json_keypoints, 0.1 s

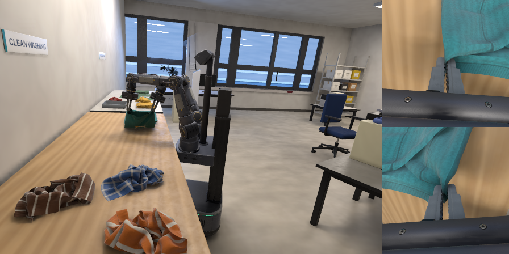R 362 95 981, 26 30 -92, -88 -32 -36, 7. L 525 166 985, 12 8 -99, -93 -34 -14, 3. Base. Camera -126 1613 1318, 12 -95 -28, -99 -14 7
{"right": {"points": [330.5, 58.2, 1091.3, 373.7, 99.1, 986.1, 350.0, 90.3, 976.5]}, "left": {"points": [510.1, 157.0, 1104.2, 514.0, 162.3, 983.8, 535.4, 170.2, 987.1]}, "base": [0.0, 0.0, 0.000]}

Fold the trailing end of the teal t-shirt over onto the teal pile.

{"right": {"points": [335.7, 34.2, 1112.6, 381.6, 78.1, 1009.9, 358.0, 69.3, 999.2]}, "left": {"points": [516.5, 128.5, 1125.6, 523.2, 140.6, 1006.0, 541.7, 147.4, 1009.4]}, "base": [0.0, 0.1, 0.000]}
